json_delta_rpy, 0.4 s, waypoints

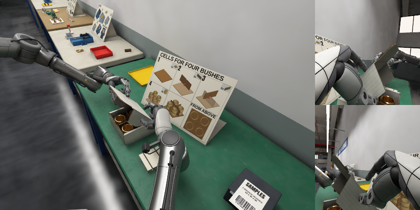R 575 -148 154, 9 88 -47, 68 29 68, 20, tips 14 25 135, 17 76 135, 7 47 80, -11 43 71. L 598 26 135, -45 -77 -45, -50 63 -59, 40, tips 12 -10 134, 16 -87 136, 7 -47 81, -11 -43 71. Base. Camera 225 -533 624, 58 52 -63, 67 -74 0

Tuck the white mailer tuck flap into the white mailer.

{"right": {"position": {"x": -2.5, "y": 5.9, "z": 60.7}, "rotation": {"roll": -3.7, "pitch": -15.4, "yaw": -4.0}, "thumb": {"thumb_x": 0.4, "thumb_y": 0.1, "thumb_z": -0.1}, "index": {"index_x": -0.1, "index_y": 0.0, "index_z": 0.0}, "middle": {"middle_x": -0.1, "middle_y": 0.5, "middle_z": -0.5}, "ring": {"ring_x": 0.0, "ring_y": 0.0, "ring_z": 0.1}}, "left": {"position": {"x": -4.8, "y": 7.5, "z": -2.6}, "rotation": {"roll": 1.2, "pitch": 2.4, "yaw": -0.3}, "grip": 0.44, "thumb": {"thumb_x": 0.0, "thumb_y": 2.0, "thumb_z": 0.0}, "index": {"index_x": -0.1, "index_y": -6.1, "index_z": -0.2}, "middle": {"middle_x": 0.0, "middle_y": 0.0, "middle_z": 0.1}, "ring": {"ring_x": 0.0, "ring_y": 0.0, "ring_z": 0.1}}, "base": {"forward": -0.1, "left": -0.2, "turn_left": 0.0}}
